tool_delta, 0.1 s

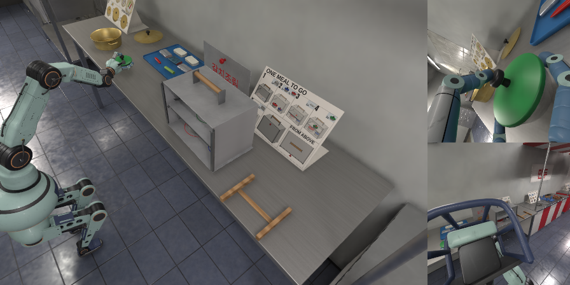R -564 850 1495, 18 -1 98, -1 100 1, 85, tips 0 -18 146, 61 35 147, -54 33 149. Base. Camera 938, 1 73 68, 100 -1 0

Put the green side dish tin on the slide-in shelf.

R503497494500501499485t500504498i491495502m508495501 B500500500
